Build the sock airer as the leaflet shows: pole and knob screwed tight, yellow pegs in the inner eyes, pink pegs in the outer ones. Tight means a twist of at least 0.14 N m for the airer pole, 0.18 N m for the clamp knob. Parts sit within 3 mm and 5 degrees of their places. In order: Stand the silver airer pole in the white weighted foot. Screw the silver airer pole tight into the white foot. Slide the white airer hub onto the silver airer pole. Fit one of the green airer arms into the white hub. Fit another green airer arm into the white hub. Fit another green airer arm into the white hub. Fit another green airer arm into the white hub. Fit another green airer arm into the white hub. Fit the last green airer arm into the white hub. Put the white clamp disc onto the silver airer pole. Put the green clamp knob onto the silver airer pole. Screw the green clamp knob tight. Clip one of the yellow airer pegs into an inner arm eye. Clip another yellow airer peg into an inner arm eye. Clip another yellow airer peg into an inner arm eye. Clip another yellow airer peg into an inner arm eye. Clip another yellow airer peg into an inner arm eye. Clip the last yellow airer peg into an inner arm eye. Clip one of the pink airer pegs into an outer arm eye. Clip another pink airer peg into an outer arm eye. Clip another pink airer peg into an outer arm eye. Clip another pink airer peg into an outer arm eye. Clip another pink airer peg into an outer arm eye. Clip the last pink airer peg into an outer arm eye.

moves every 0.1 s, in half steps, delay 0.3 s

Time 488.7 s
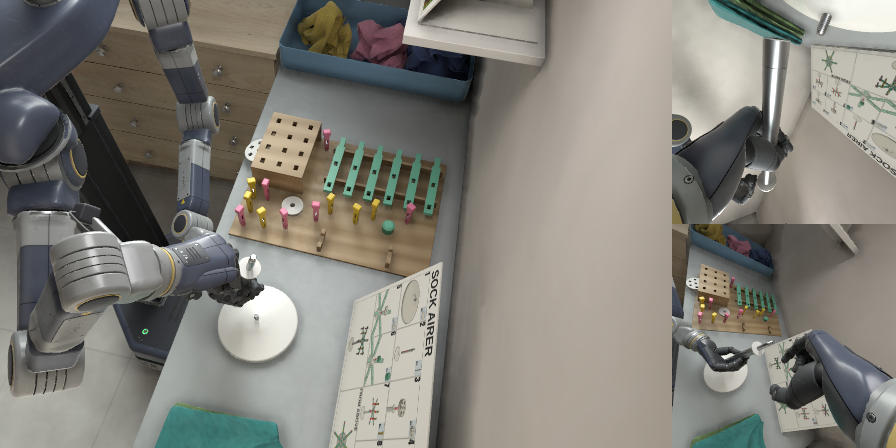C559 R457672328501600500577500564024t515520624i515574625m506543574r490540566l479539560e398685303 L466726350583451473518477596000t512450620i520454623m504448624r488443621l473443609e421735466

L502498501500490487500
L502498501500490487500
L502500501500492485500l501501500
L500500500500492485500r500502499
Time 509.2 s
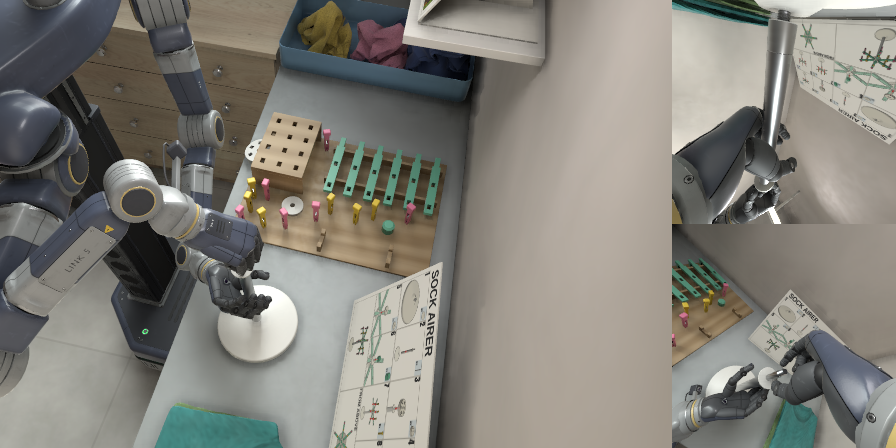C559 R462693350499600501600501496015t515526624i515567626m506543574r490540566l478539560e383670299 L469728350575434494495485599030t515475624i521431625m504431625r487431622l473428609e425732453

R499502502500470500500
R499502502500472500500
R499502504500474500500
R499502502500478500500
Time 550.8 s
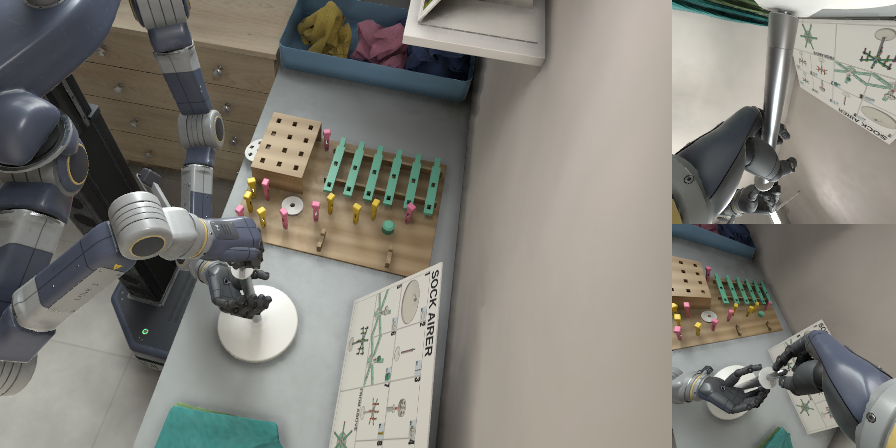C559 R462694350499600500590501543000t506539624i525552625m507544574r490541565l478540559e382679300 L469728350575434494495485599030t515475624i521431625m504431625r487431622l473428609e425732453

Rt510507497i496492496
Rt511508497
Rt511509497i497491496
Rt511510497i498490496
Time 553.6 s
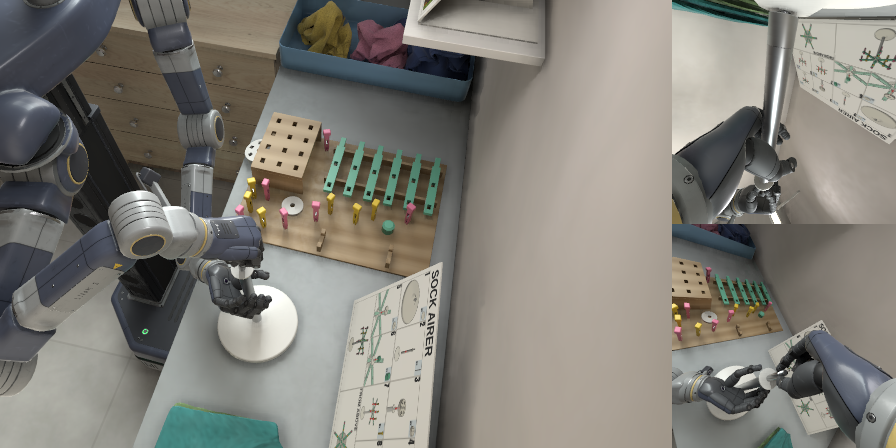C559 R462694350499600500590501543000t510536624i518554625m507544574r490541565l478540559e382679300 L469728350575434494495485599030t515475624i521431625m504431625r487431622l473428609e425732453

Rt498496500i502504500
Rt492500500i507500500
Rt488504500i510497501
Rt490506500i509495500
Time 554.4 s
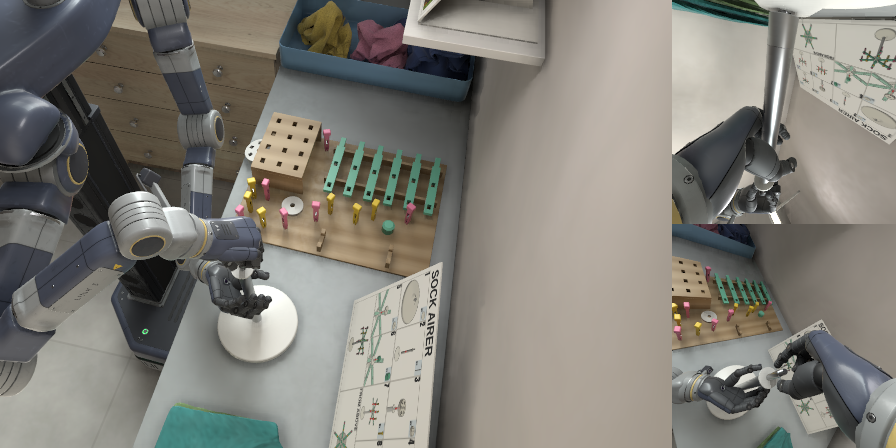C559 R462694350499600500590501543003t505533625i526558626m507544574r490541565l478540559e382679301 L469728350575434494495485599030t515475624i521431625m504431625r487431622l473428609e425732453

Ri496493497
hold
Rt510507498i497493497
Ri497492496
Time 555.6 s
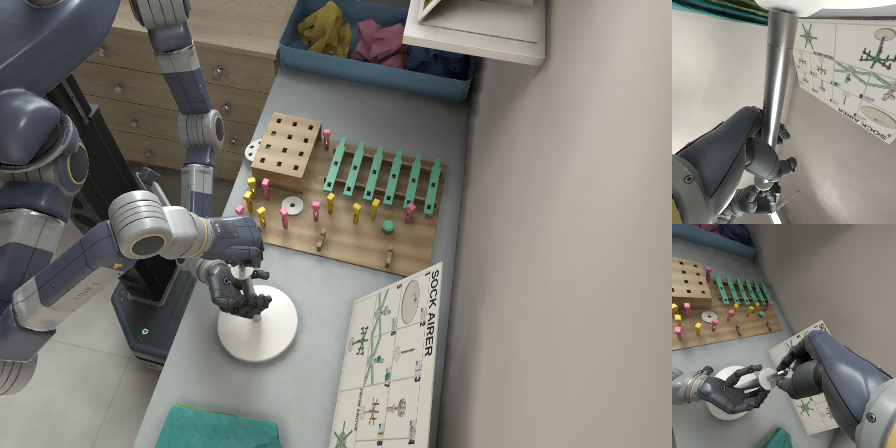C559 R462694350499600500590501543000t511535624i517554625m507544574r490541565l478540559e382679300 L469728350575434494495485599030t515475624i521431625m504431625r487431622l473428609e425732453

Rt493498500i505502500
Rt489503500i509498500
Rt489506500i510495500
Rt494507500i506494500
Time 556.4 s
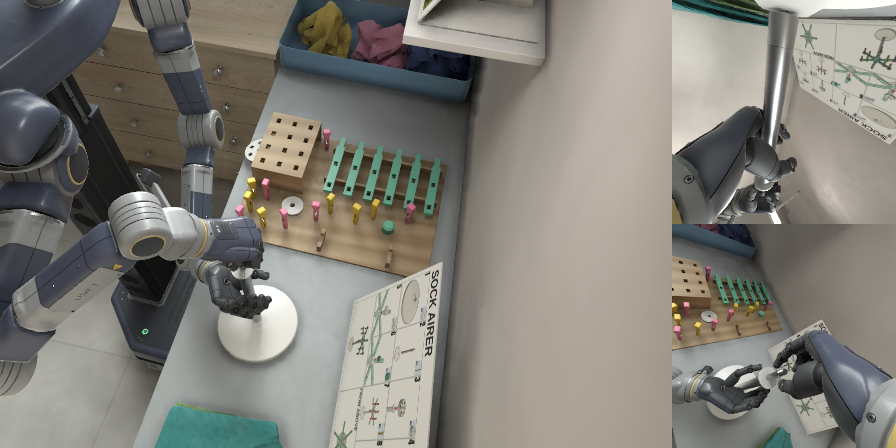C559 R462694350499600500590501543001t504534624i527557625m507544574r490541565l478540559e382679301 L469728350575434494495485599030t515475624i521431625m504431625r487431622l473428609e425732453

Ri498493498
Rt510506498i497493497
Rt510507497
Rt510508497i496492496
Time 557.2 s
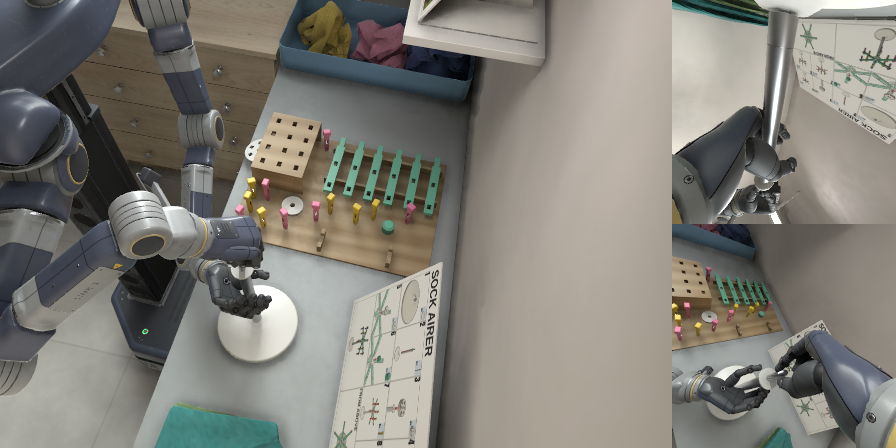C559 R462694350499600500590501543000t509537624i520553625m507544574r490541565l478540559e382679301 L469728350575434494495485599030t515475624i521431625m504431625r487431622l473428609e425732453

Rt505497500i498504500
Rt504494500i498507500
hold
Rt497497500i503503500
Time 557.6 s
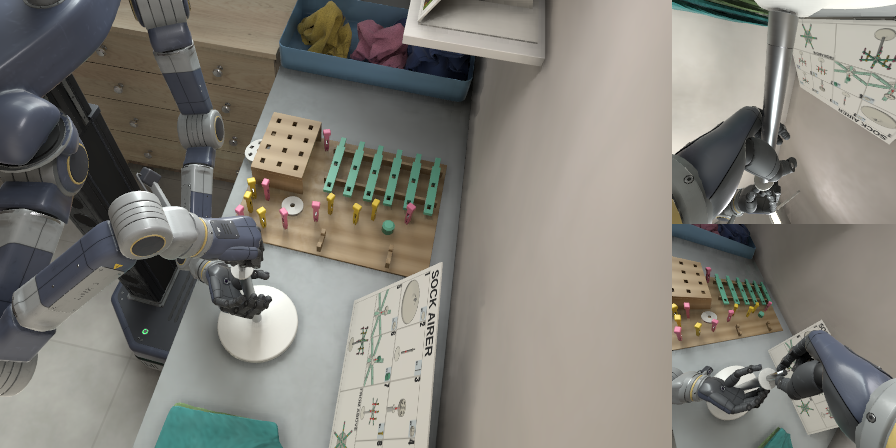C559 R462694350499600500590501543000t512535624i517555625m507544574r490541565l478540559e382679300 L469728350575434494495485599030t515475624i521431625m504431625r487431622l473428609e425732453

Rt491501500i508499500
Rt488504500i510496500
Rt491506500i508494500
Rt498507500i502493499
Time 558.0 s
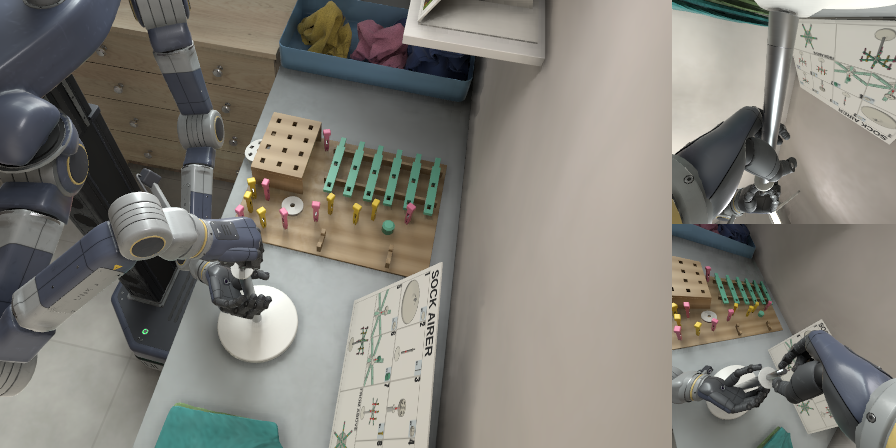C559 R462694350499600500590501543008t514530624i518561625m507544574r490541565l478540559e382679301 L469728350575434494495485599030t515475624i521431625m504431625r487431622l473428609e425732453

Rt506510500i497490498
Rt510512499i494488497
Rt511507499i496492498
R499504502
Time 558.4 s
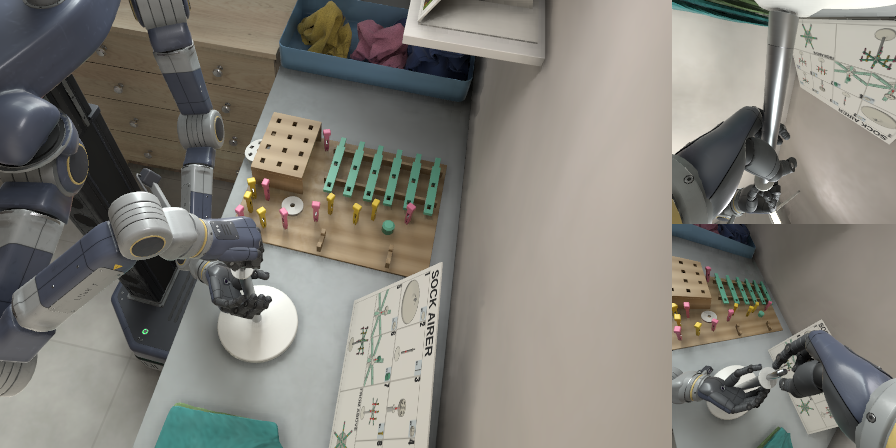C559 R462694350499600500590501543000t504537624i526554625m507544574r490541565l478540559e382679301 L469728350575434494495485599030t515475624i521431625m504431625r487431622l473428609e425732453

Ri497493497
Rt510507498
Rt510508497i496493496
Rt511509497
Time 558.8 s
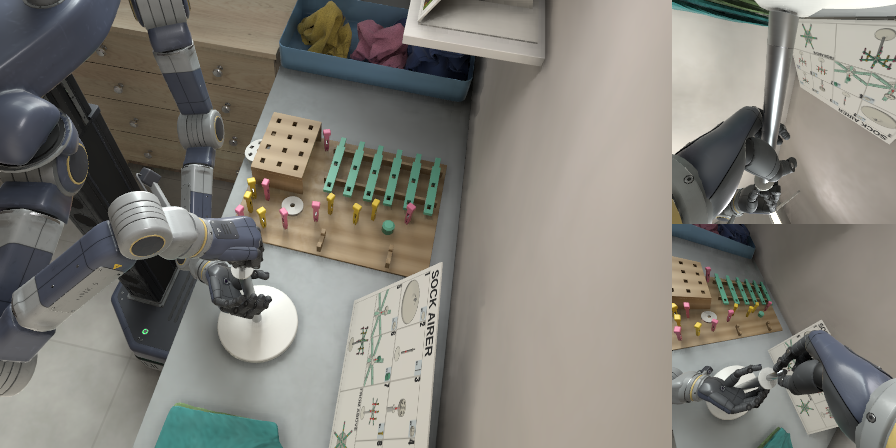C559 R462694350499600500590501543000t508538625i523551626m507544574r490541565l478540559e382679300 L469728350575434494495485599030t515475624i521431625m504431625r487431622l473428609e425732453

Rt511510496i497492496
hold
Rt510512496
Rt506498501i499503501
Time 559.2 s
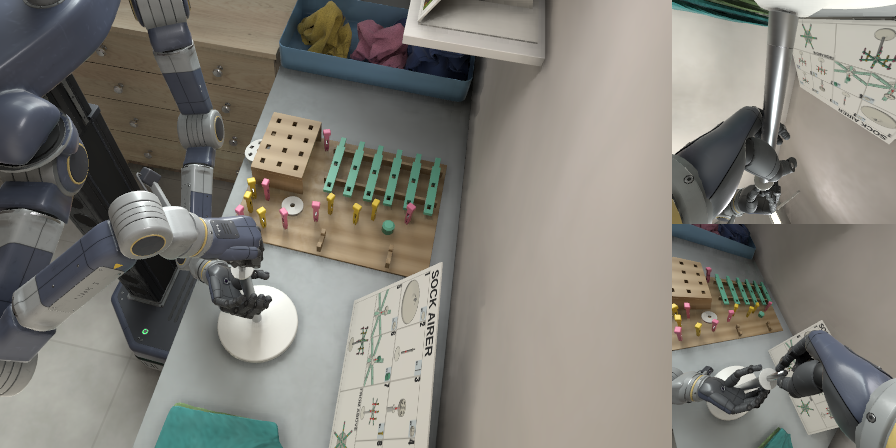C559 R462694350499600500590501543000t509536624i519553625m507544574r490541565l478540559e382679301 L469728350575434494495485599030t515475624i521431625m504431625r487431622l473428609e425732453

Rt505495500i499506500
Rt505494500i499506500
Rt499496500i501504500
Rt493499500i506501500
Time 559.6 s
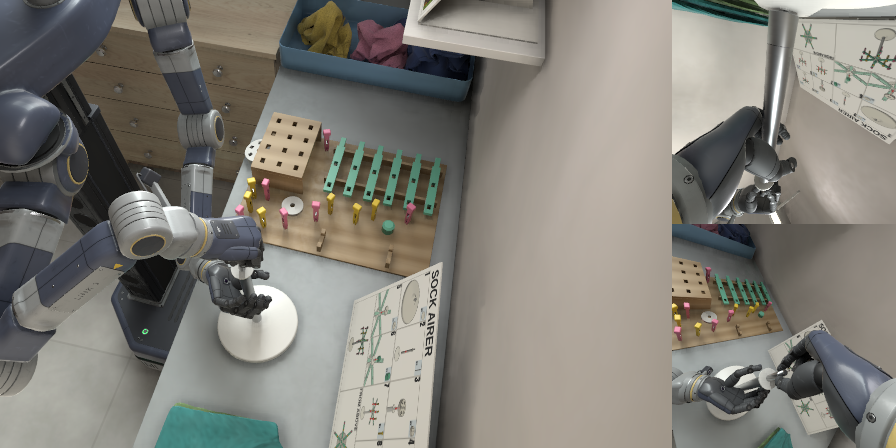C559 R462694350499600500590501543001t513534625i516556626m507544574r490541565l478540559e382679301 L469728350575434494495485599030t515475624i521431625m504431625r487431622l473428609e425732453

R499502502t489503500i510497500
Rt489506500i510495500
Rt495507500i505494500
Rt503509499i499491498
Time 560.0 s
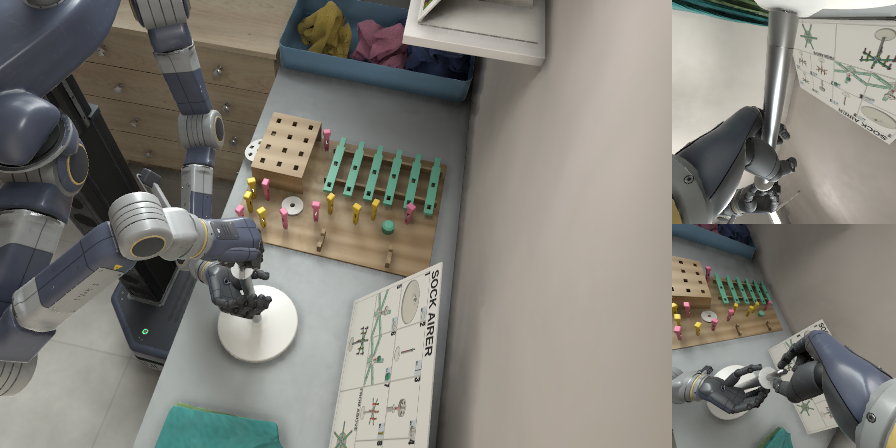C559 R462694350499600500590501543008t511530625i520561626m507544574r490541565l478540559e382679301 L469728350575434494495485599030t515475624i521431625m504431625r487431622l473428609e425732453

Rt509512499i494488497
Rt510511498i494488496
Rt510506499i496493497
Ri497493497
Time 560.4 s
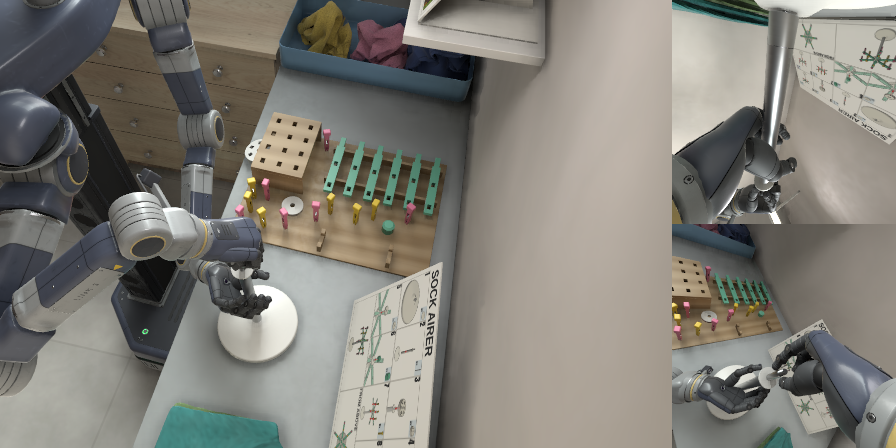C559 R462694350499600500590501543000t506538624i526552625m507544574r490541565l478540559e382679301 L469728350575434494495485599030t515475624i521431625m504431625r487431622l473428609e425732453

Rt510507498i497493497
Rt511508498
Rt511509497i497492496
Ri497491496
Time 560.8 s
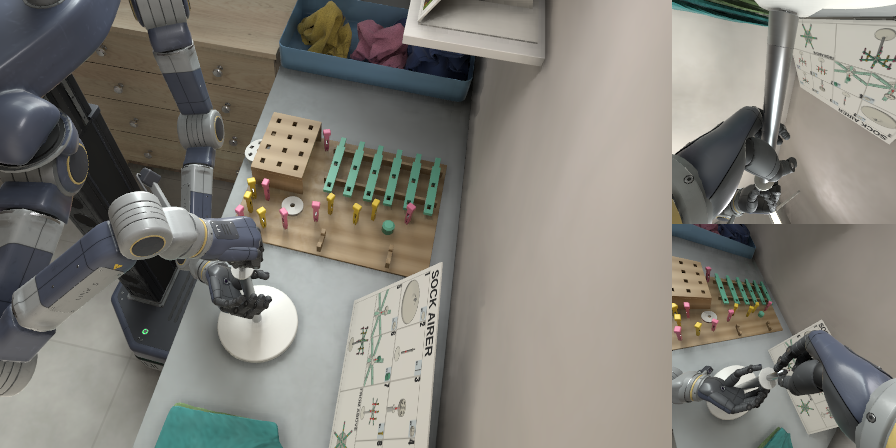C559 R462694350499600500590501543000t507538625i523552625m507544574r490541565l478540559e382679301 L469728350575434494495485599030t515475624i521431625m504431625r487431622l473428609e425732453

Rt511510496
Ri498490496
Rt510512496
Rt505496500i498504500
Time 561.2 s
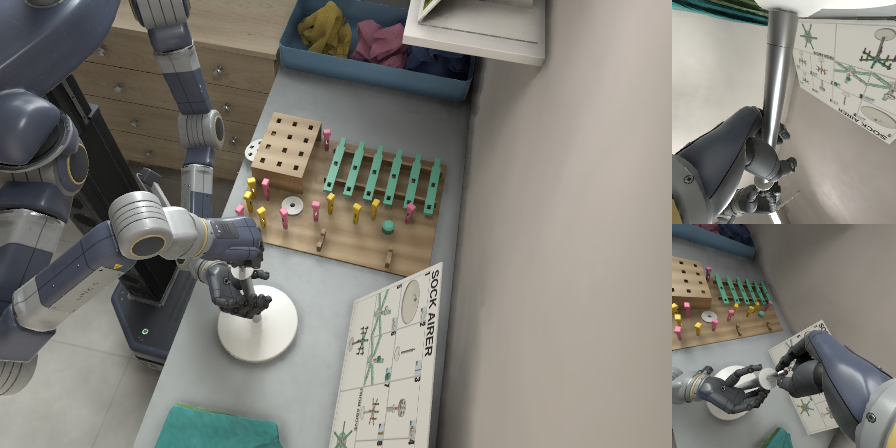C559 R462694350499600500590501543000t509536624i519554625m507544574r490541565l478540559e382679301 L469728350575434494495485599030t515475624i521431625m504431625r487431622l473428609e425732453

Rt504494500i499507500
Rt502495500i500506500
Rt495497500i504503500
Rt491502500i509499500
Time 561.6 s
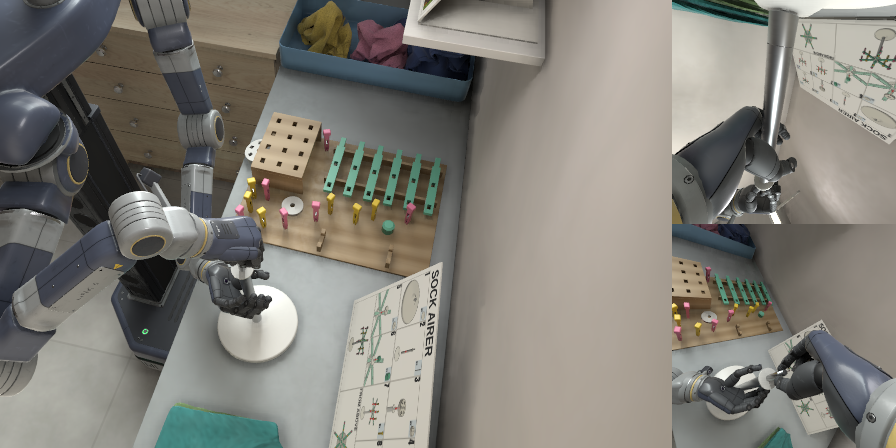C559 R462694350499600500590501543002t514534624i516557625m507544574r490541565l478540559e382679301 L469728350575434494495485599030t515475624i521431625m504431625r487431622l473428609e425732453

Rt489505500i511495500
Rt493507500i507494500
Rt500508500i501492499
Rt507510499i496489497
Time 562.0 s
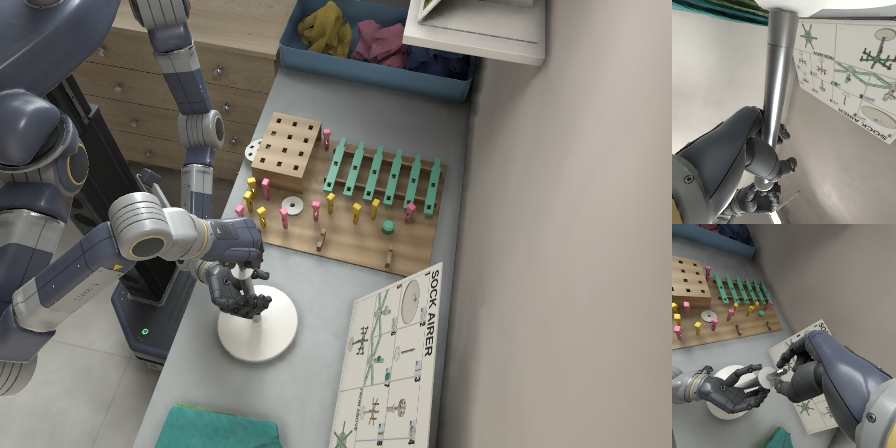C559 R462694350499600500590501543006t509531624i522560626m507544574r490541565l478540559e382679301 L469728350575434494495485599030t515475624i521431625m504431625r487431622l473428609e425732453

Rt510511498i494488496
Rt510506499i496492498
Ri496493498
Rt510506498
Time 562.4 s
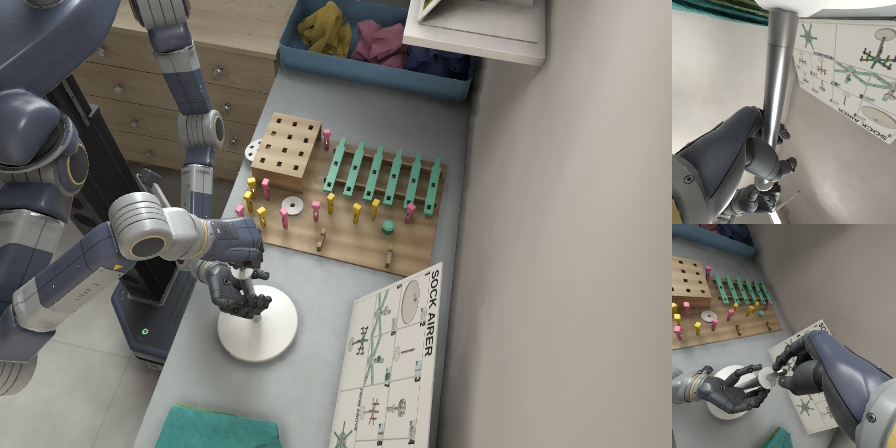C559 R462694350499600500590501543000t507539624i525551625m507544574r490541565l478540559e382679301 L469728350575434494495485599030t515475624i521431625m504431625r487431622l473428609e425732453

Rt510507498i496493496
Rt510508497
Rt511509497i497492496
Rt511510496i498491496
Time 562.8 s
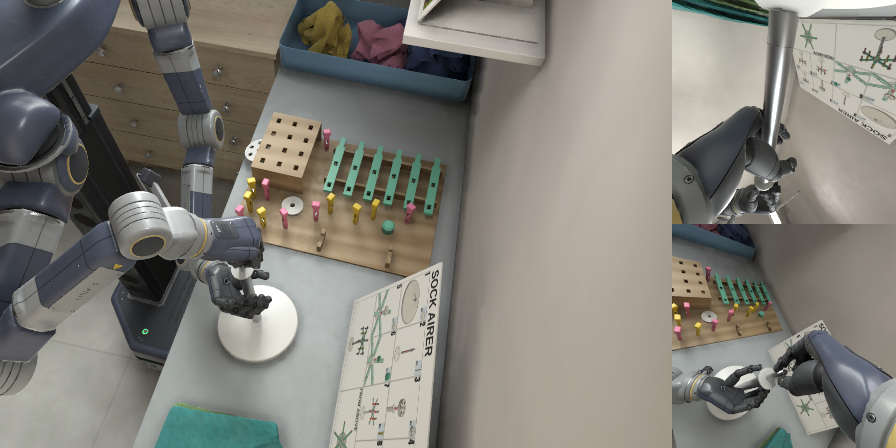C559 R462694350499600500590501543000t508538624i522552626m507544574r490541565l478540559e382679301 L469728350575434494495485599030t515475624i521431625m504431625r487431622l473428609e425732453

hold
Ri499490496
Rt505498501i497504501
Rt505495501i498506501
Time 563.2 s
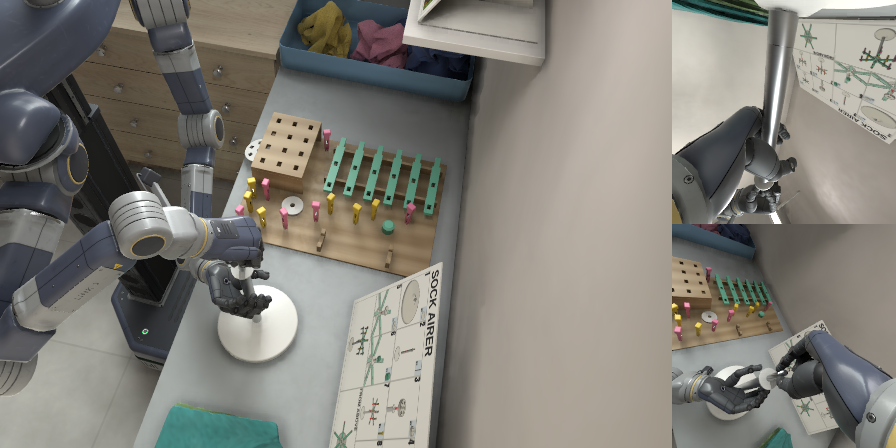C559 R462694350499600500590501543000t510536624i519554625m507544574r490541565l478540559e382679301 L469728350575434494495485599030t515475624i521431625m504431625r487431622l473428609e425732453

Rt503494500i499506500
Rt498496500i503504500
Rt492500500i507500500
Rt489504500i510497500
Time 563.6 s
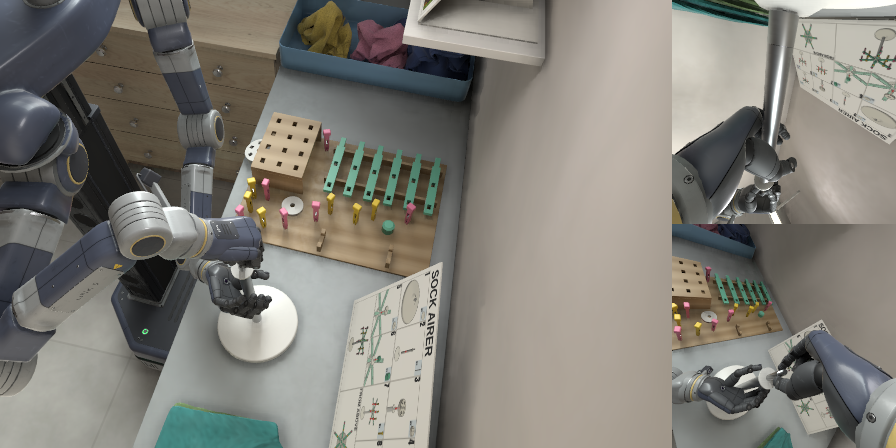C559 R462694350499600500590501543004t516532625i516559626m507544574r490541565l478540559e382679301 L469728350575434494495485599030t515475624i521431625m504431625r487431622l473428609e425732453

Rt490506500i509494500
Rt497507500i504493499
Rt504510499i497490498
Rt510512498i494488496
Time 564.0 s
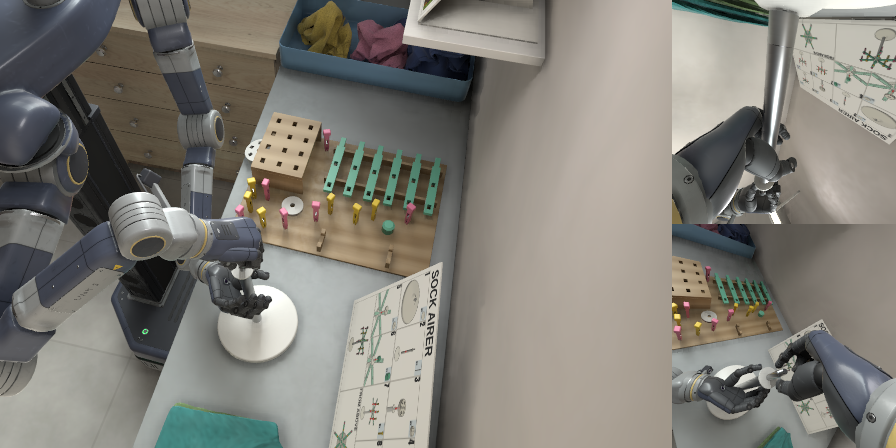C559 R462694350499600500590501543005t507532625i525559626m507544574r490541565l478540559e382679301 L469728350575434494495485599030t515475624i521431625m504431625r487431622l473428609e425732453

Rt511507499i495492497
hold
hold
Rt510507498i497493497
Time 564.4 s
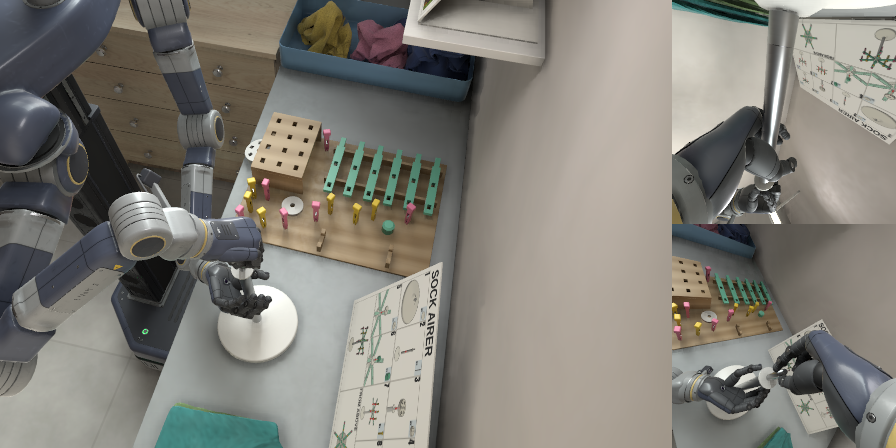C559 R462694350499600500590501543000t507539624i524552625m507544574r490541565l478540559e382679301 L469728350575434494495485599030t515475624i521431625m504431625r487431622l473428609e425732453

hold
Rt511509497i497492496
Ri497491496
Rt511510496
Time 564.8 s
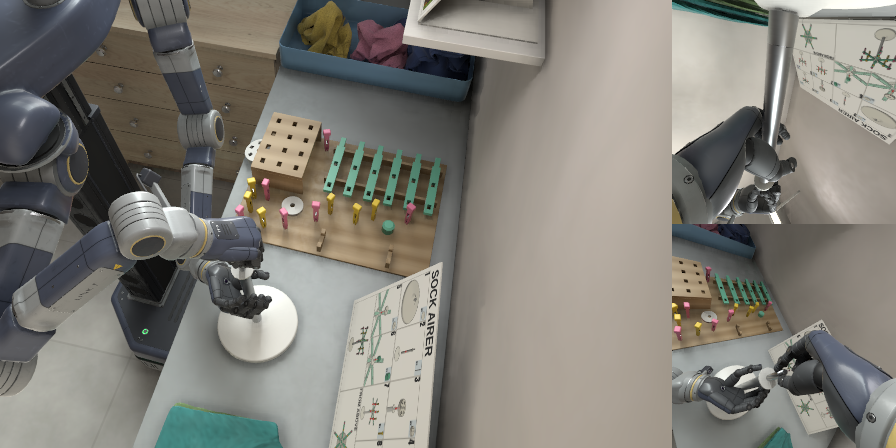C559 R462694350499600500590501543000t508538624i522553625m507544574r490541565l478540559e382679301 L469728350575434494495485599030t515475624i521431625m504431625r487431622l473428609e425732453

Ri498490496
Rt506498500i497503500
Rt505496500i498505500
Rt504494500i499506500
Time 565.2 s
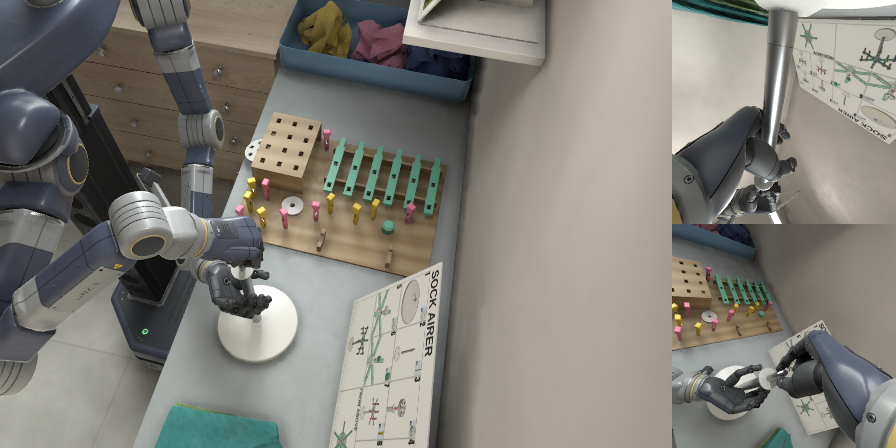C559 R462694350499600500590501543000t510536624i518554625m507544574r490541565l478540559e382679301 L469728350575434494495485599030t515475624i521431625m504431625r487431622l473428609e425732453

Rt500496500i501504500
Rt494498500i505502500
Rt490503500i510498500
Rt489505500i510495500
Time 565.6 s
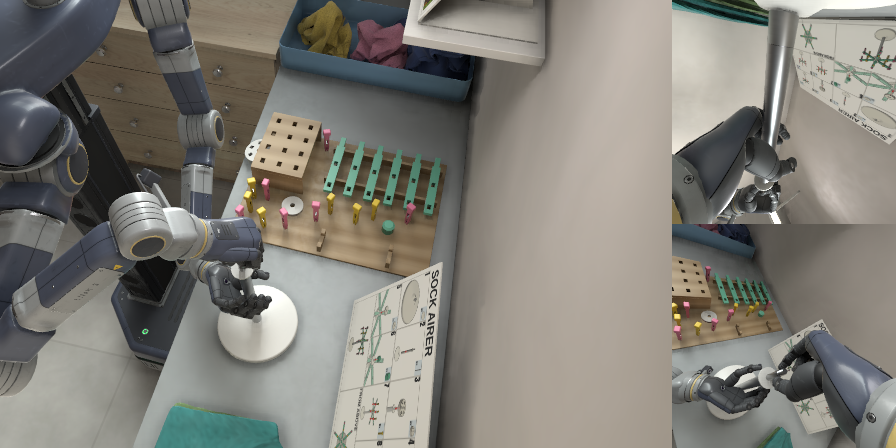C559 R462694350499600500590501543006t516531624i516560625m507544574r490541565l478540559e382679301 L469728350575434494495485599030t515475624i521431625m504431625r487431622l473428609e425732453

Rt494507500i506494500
Rt501508500i499492499
Rt508511499i495489497
Rt510511498i494488496
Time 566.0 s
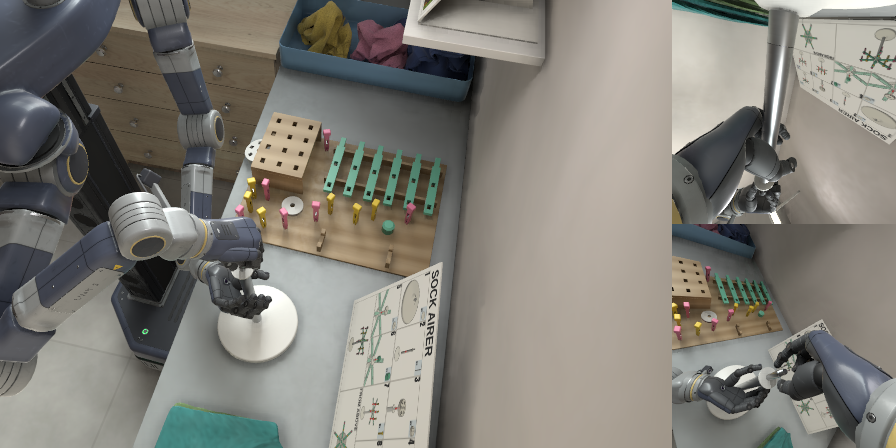C559 R462694350499600500590501543003t505533624i526558626m507544574r490541565l478540559e382679301 L469728350575434494495485599030t515475624i521431625m504431625r487431622l473428609e425732453

Rt510506499i496493498
hold
Rt510506498
Rt510508497i497493496
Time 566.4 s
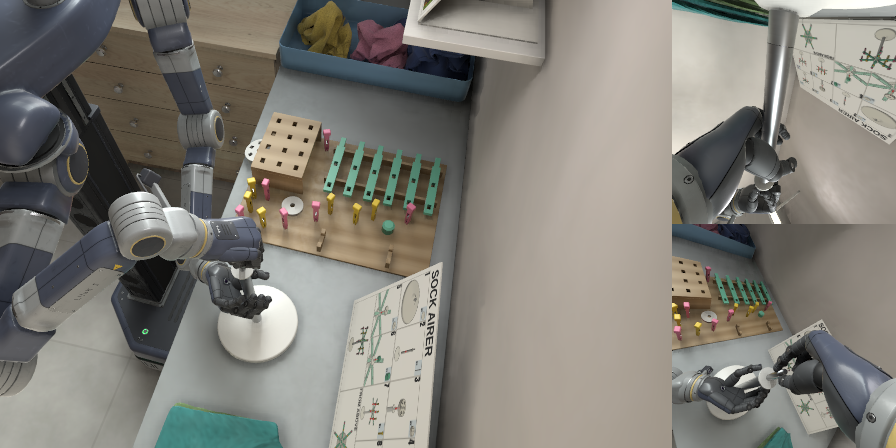C559 R462694350499600500590501543000t507539624i523552625m507544574r490541565l478540559e382679301 L469728350575434494495485599030t515475624i521431625m504431625r487431622l473428609e425732453

Rt511508497i497492496
Rt511509497i497492496
Ri498491496
Rt510511496
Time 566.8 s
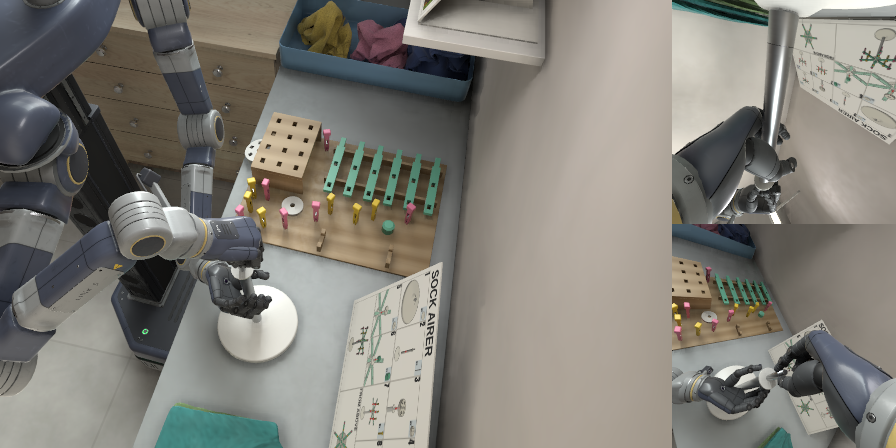C559 R462694350499600500590501543000t508538624i521553625m507544574r490541565l478540559e382679301 L469728350575434494495485599030t515475624i521431625m504431625r487431622l473428609e425732453

hold
Rt505497500i498504500
Rt504494500i498507500
hold
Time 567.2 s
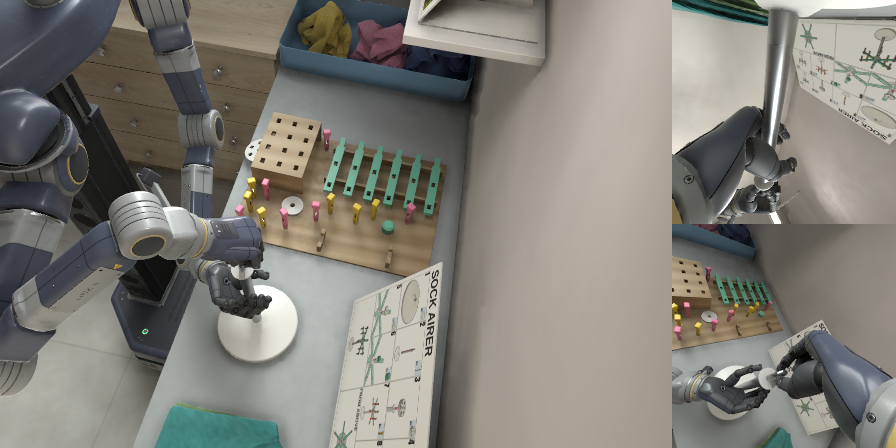C559 R462694350499600500590501543000t512536624i518555625m507544574r490541565l478540559e382679301 L469728350575434494495485599030t515475624i521431625m504431625r487431622l473428609e425732453

Rt497496500i503503500
Rt491500500i508499500
Rt488504500i510496500
Rt491507500i508494500
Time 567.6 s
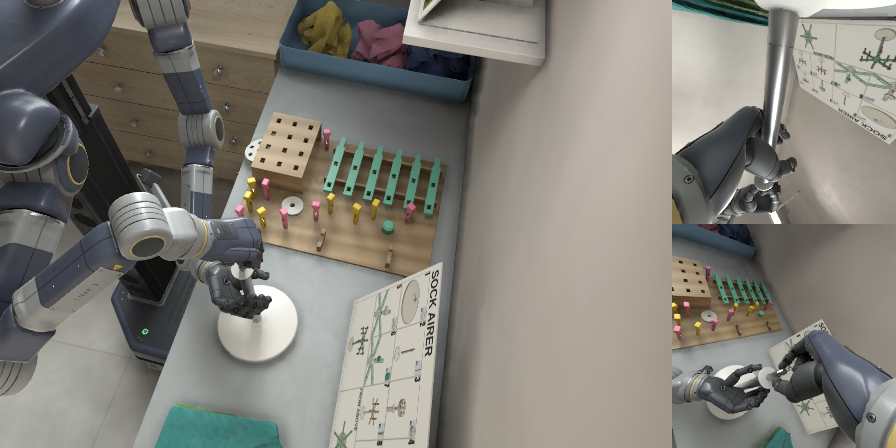C559 R462694350499600500590501543007t516530624i516561625m507544574r490541565l478540559e382679301 L469728350575434494495485599030t515475624i521431625m504431625r487431622l473428609e425732453

Rt498508500i502493500
Rt506510499i497490498
Rt510512498i494488496
Rt511506499i496492497
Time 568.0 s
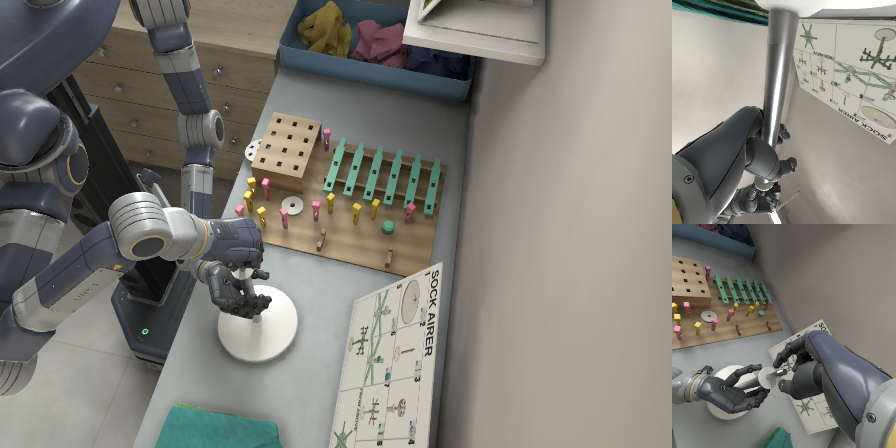C559 R462694350499600500590501543001t504534624i527556625m507544574r490541565l478540559e382679301 L469728350575434494495485599030t515475624i521431625m504431625r487431622l473428609e425732453

hold
Rt510506499i497493498
R499504502i496493497
Rt510508497i496492496
